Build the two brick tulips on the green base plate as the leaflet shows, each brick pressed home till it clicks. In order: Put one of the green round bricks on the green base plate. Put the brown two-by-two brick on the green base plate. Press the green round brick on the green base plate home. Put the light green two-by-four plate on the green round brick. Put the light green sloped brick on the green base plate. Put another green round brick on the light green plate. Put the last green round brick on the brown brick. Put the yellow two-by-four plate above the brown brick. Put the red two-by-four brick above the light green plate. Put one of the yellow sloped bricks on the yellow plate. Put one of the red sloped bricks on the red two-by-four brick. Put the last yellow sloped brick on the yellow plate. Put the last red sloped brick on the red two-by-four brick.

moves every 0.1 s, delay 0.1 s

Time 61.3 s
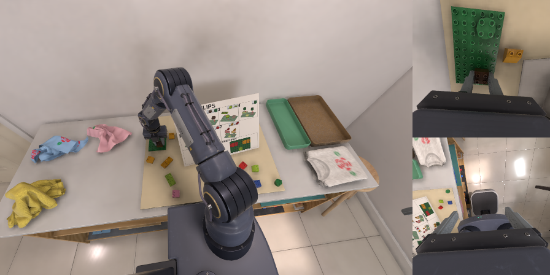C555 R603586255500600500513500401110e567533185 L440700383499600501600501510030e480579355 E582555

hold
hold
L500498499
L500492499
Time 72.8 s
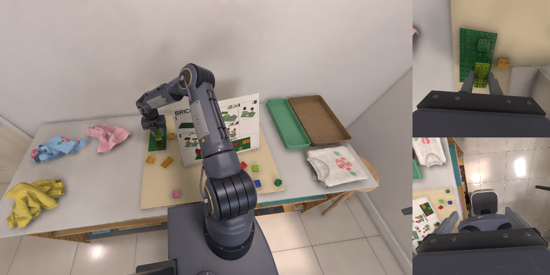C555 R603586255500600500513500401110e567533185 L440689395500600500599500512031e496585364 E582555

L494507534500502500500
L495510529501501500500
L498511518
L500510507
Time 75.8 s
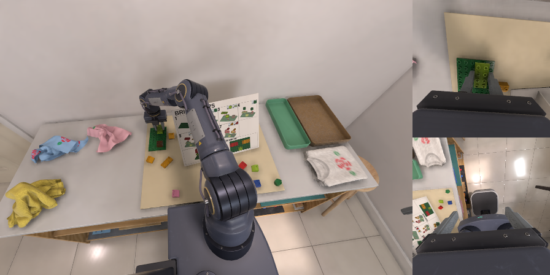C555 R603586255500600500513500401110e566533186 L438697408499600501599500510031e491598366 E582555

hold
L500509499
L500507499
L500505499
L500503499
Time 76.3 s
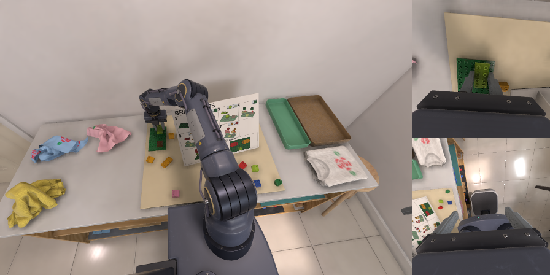C555 R603586255500600500513500401110e566533186 L438696407499600501599500510031e491598366 E582555

L500502498
L500500498e502503502
L500499499
L500498499
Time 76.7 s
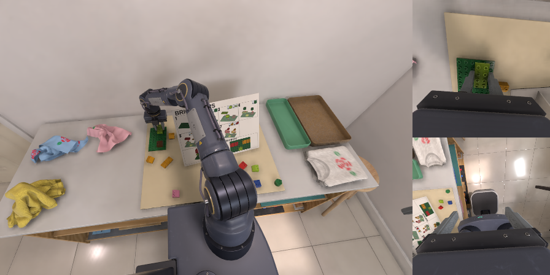C555 R603586255500600500513500401110e567533185 L438697407500600500599500510031e492598366 E582555

hold
hold
hold
L499497499
L500496499
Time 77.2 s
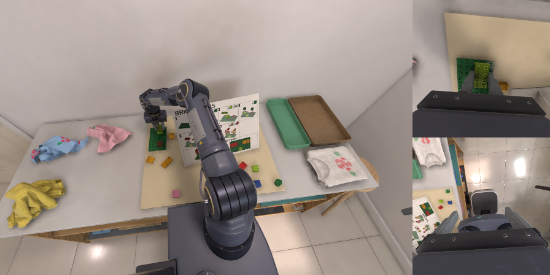C555 R603586255500600500513500401110e567533185 L438696407500600500599500510031e492598366 E582555

hold
L500498499
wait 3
L500501499
L500503499500500500515
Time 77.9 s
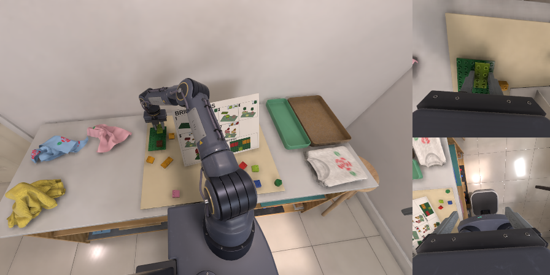C555 R603586255500600500513500401110e567533185 L438695407500600500599500510031e493597366 E582555

L500503499
hold
hold
hold
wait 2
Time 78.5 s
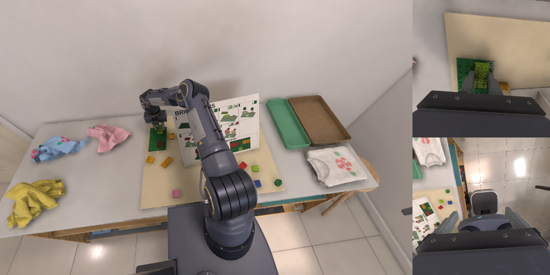C555 R603586255500600500513500401110e567533185 L438697407500600500599500510031e492598366 E582555

hold
hold
hold
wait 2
L500493499
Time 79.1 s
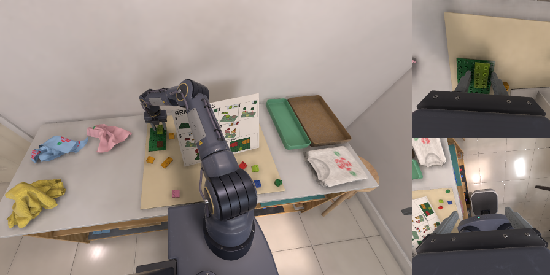C555 R603586255500600500513500401110e567533185 L438697407500600500599500510046e492598366 E582555

L500486497
L498480488
L496478477500500500505
L494481464
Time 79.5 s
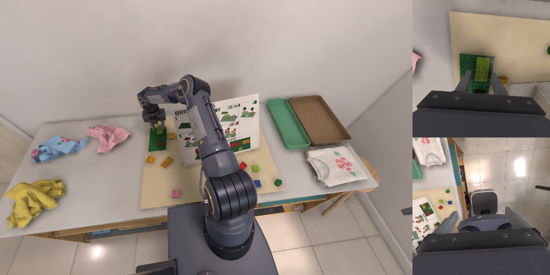C555 R603586255500600500513500401110e567533185 L437690402499600500599500510046e494591365 E582555

L494484454500499500506
L497486450500498500500
L501487450500497500500
L507488451500495500500
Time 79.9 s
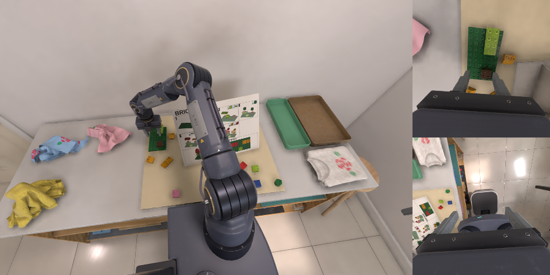C555 R603586255500600500513500401110e567533185 L436684383499600501599501513052e494577360 E582555

L510488452500494500500e506474489
L512488452500493500500e507476489
L514488451499492500500
L520486459499492499500
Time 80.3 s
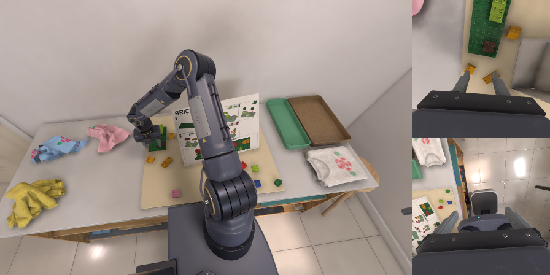C555 R603586255500600500513500401110e567533185 L441679362499600501597501523052e497566355 E582555

L528484468500490499500
L538484480500489500500
L545484487499488500500
L548483490499487500500
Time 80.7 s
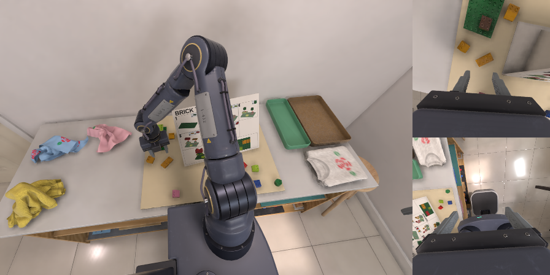C555 R603586255500600500513500401110e567533186 L456672352499600501592501538052e506553348 E582555

L547483492500487500500
L549485497500486499500
L550488503500486499500
L550494508500487500500
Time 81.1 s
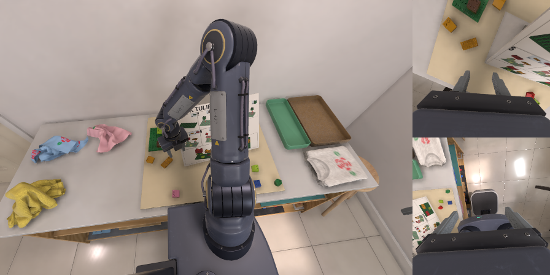C555 R603586255500600500513500401110e567533186 L476666351499600501583500556052e517542337 E582555

L551499510500487500500
L551500510500486499500
L549500510500485499500
L550500511500485499500
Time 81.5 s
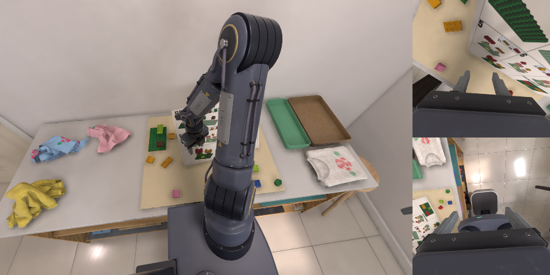C555 R603586255500600500513500401110e566533186 L497666356499600500570500571052e524538330 E582555

L550502511500485500500
L550506509500485500500
L553511506500483499500e535509503
L553514505500482499500
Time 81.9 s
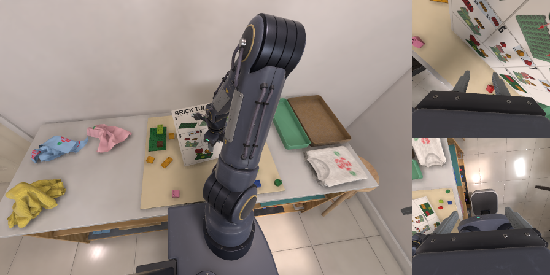C555 R603586255500600500513500401110e566533186 L519669359499600500552501585052e536539329 E582555

L552514504500483499500
L551515504501483499500
L548515502501483500500
L545517495500483500500
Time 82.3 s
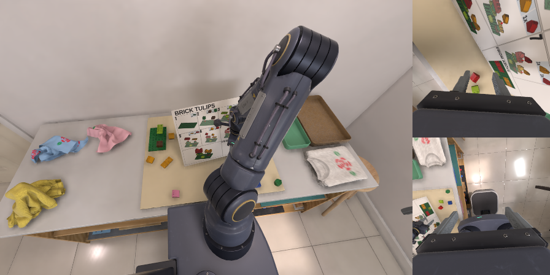C555 R603586255500600500513500401110e566533186 L540676361499600500529501596052e554546329 E582555

L541519486500484499500
L537523479501485499500
L534525476501486499500
L532525476500487499500
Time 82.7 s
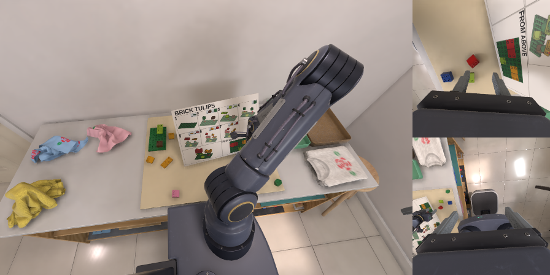C555 R603586255500600500513500401110e566533186 L557686353499600500507500600052e567553327 E582555

L528521479500488499500
L522516483500491500500
L514510489500494500500
L506504494
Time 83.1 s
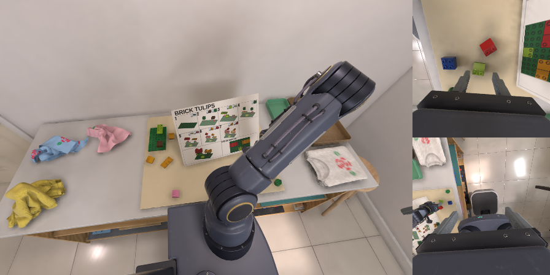C555 R603586255500600500513500401110e566533186 L566693346499600500493500600052e575559324 E582555

hold
hold
hold
L498501499500502500497
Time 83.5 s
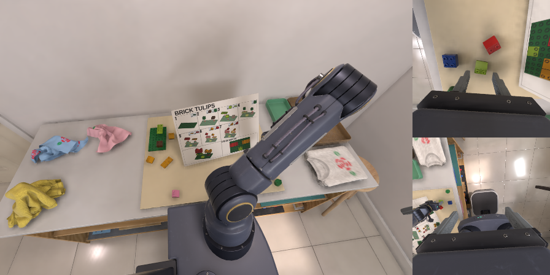C555 R603586255500600500513500401110e566533186 L567693346499600500493500600052e575559324 E582555

L496503499500504500493
L494507498500506500500
L494510497500507500500
L496512497
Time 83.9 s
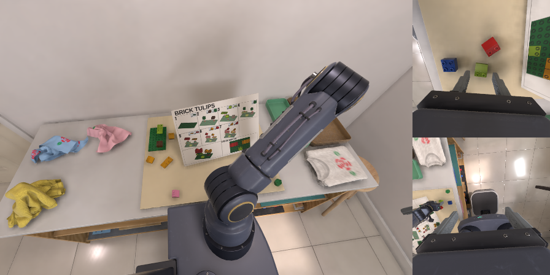C555 R603586255500600500513500401110e566533186 L565697346499600500501500600045e572561329 E582555

L498513498
L500511499
L500507500
L500503499500501499500
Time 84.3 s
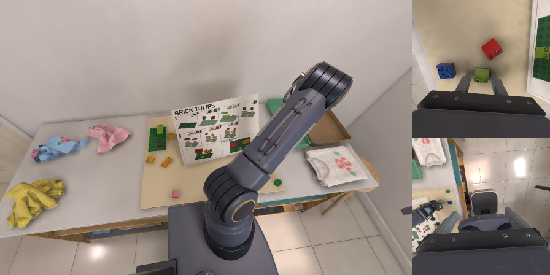C555 R603586255500600500513500401110e566533185 L565701345499600499502501600045e571565334 E582555

hold
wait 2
L499499499500500500460
L499499499500500500460
L499499499500500500460
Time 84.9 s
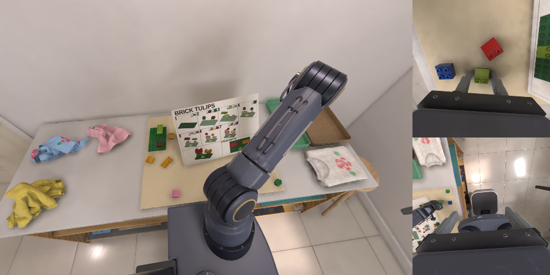C555 R603586255500600500513500401110e566533186 L565702345499600499502501600045e570565336 E582555

hold
L500500500501500500463
hold
hold
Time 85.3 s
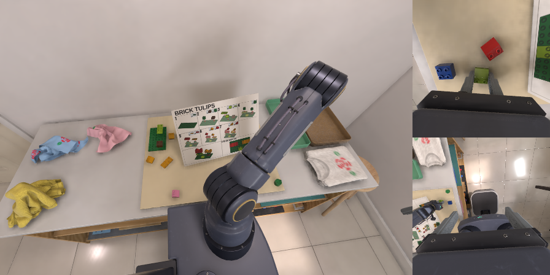C555 R603586255500600500513500401110e566533186 L565701345499600500502500600030e570565336 E582555

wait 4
L499494499
L499487499
L496476501
L490469504
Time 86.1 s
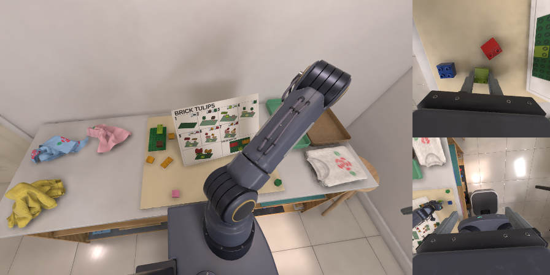C555 R603586255500600500513500401110e566533185 L565698345499600500502500600030e571560330 E582555

L479469510
L469470516
L464472520
L464474520
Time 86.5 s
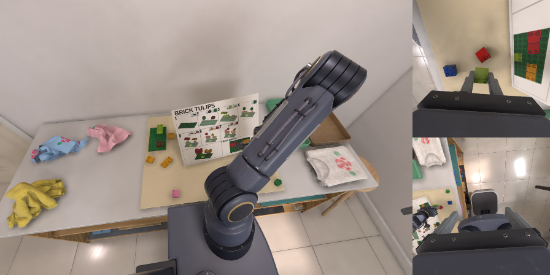C555 R603586255500600500513500401110e566533186 L555685351500600500502500600030e563551327 E582555

L461476516
L459479510
L456482505
L452484501
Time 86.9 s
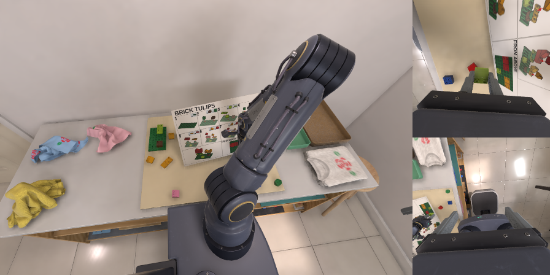C555 R603586255500600500513500401110e566533186 L539675357500600500502500600030e552544328 E582555

L450486497
L450486495
L451487494
L452488494
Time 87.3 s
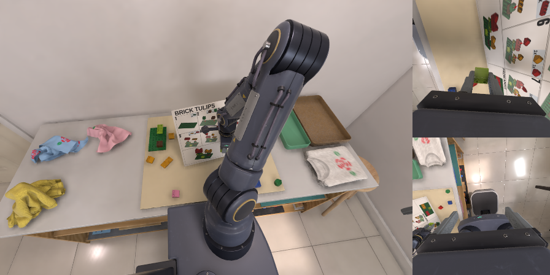C555 R603586255500600500513500401110e566533186 L518669357500600500502500600030e538539329 E582555

L452494490
L452499486
L452502485
L453501485
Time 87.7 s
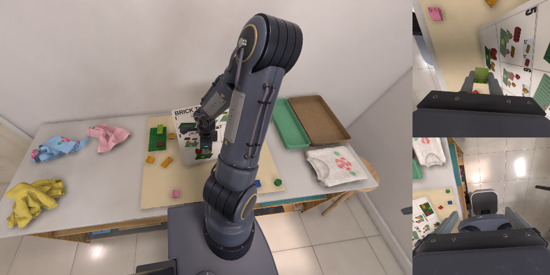C555 R603586255500600500513500401110e566533186 L498668353500600500502500600030e528540332 E582555

L453502485
L454503484
L453505485
L452506489500499500500
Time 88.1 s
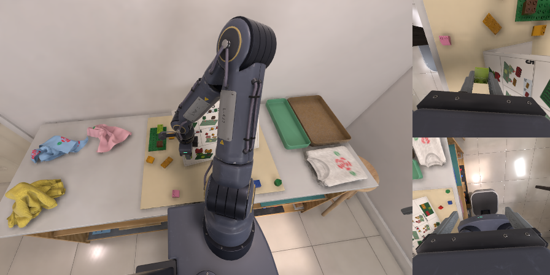C555 R603586255500600500513500401110e566533186 L479669347500600500502500600030e520545341 E582555

L451508497500498500500
L453509506500497501500e480531528
L454509510500496501500
L454510512500495500500
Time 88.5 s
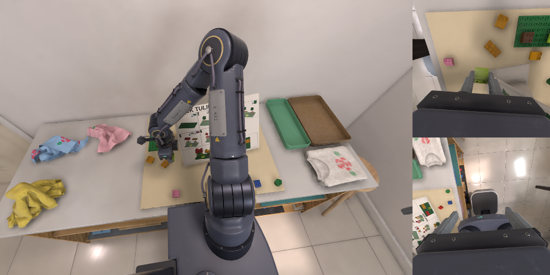C555 R603586255500600500513500401110e567533186 L459673347499600500499500600030e511557352 E582555

L454510513500495500500
L455511515501496501500
L460512521501497501500
L465512528501497500500
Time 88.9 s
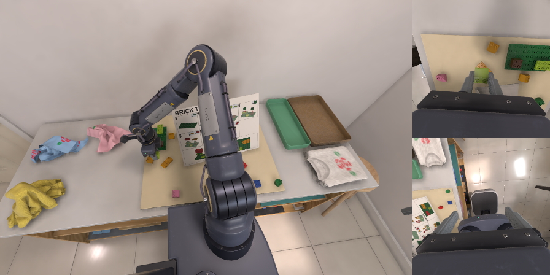C555 R603586255500600500513500401110e567533185 L440678353499600500492500600030e500571359 E582555

L474512536
L481513541
L487513544
L490513544
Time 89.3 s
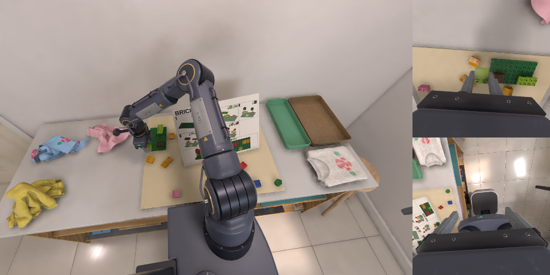C555 R603586255500600500513500401110e567533185 L430683369500600499490501600030e495583363 E582555

L493514544
L494516542
L496521535
L499524525
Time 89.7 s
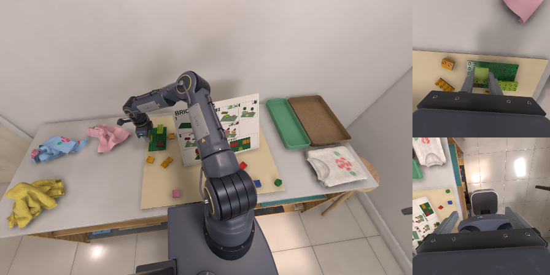C555 R603586255500600500513500401110e567533185 L427690388500600499490501600030e492595365 E582555

L500521513
L499515504
L498508499
hold
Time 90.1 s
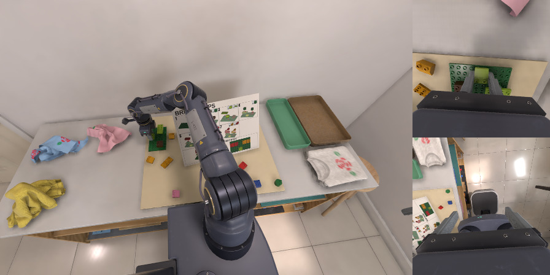C555 R603586255500600500513500401110e567533185 L426699393500600500490500600030e490601365 E582555

hold
hold
L501500498
L502500498
hold
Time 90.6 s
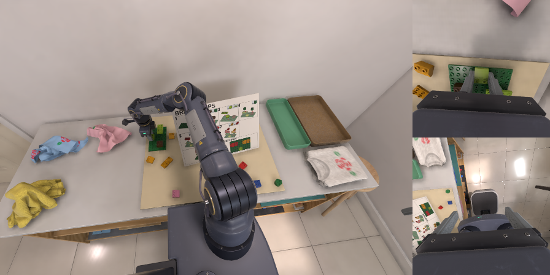C555 R603586255500600500513500401110e567533185 L426699393499600500490500600030e490601365 E582555

hold
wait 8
L500500500500499500500
hold
hold
